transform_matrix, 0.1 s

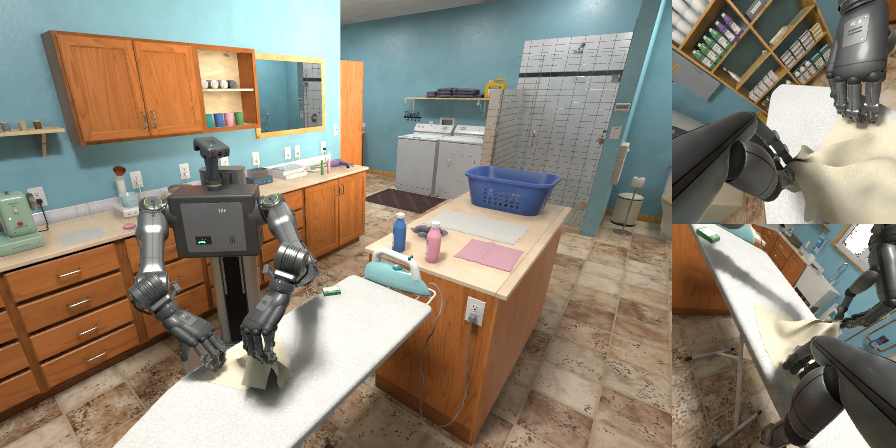R 761 102 896, 5 -1 -100, 21 98 0, 92, tips 18 2 148, 24 112 149, 5 112 149, -15 111 145, -33 112 128. L 865 299 990, 11 9 -99, -70 71 -1, 1, tips 19 -46 146, 25 -69 148, 4 -61 149, -15 -60 145, -32 -63 130. Camera 1574 434 1611, -93 6 -36, 7 100 -1
right matrix: -0.976 0.210 0.052 0.761 0.210 0.978 -0.009 0.102 -0.052 0.002 -0.999 0.896; gripper: 0.092; thumb: 0.018 0.002 0.148; index: 0.024 0.112 0.149; middle: 0.005 0.112 0.149; ring: -0.015 0.111 0.145; little: -0.033 0.112 0.128
left matrix: -0.702 -0.705 0.106 0.865 -0.699 0.709 0.086 0.299 -0.136 -0.014 -0.991 0.990; gripper: 0.001; thumb: 0.019 -0.046 0.146; index: 0.025 -0.069 0.148; middle: 0.004 -0.061 0.149; ring: -0.015 -0.060 0.145; little: -0.032 -0.063 0.130

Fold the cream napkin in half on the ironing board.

right matrix: -0.977 0.208 0.036 0.750 0.207 0.978 -0.028 0.091 -0.041 -0.020 -0.999 0.891; gripper: 0.087; thumb: 0.018 0.003 0.149; index: 0.025 0.108 0.149; middle: 0.005 0.107 0.150; little: -0.032 0.112 0.128
left matrix: -0.702 -0.705 0.105 0.865 -0.699 0.710 0.086 0.299 -0.136 -0.013 -0.991 0.990; gripper: 0.000; thumb: 0.018 -0.048 0.146; index: 0.025 -0.068 0.148; middle: 0.004 -0.058 0.148; ring: -0.015 -0.061 0.145; little: -0.033 -0.063 0.130
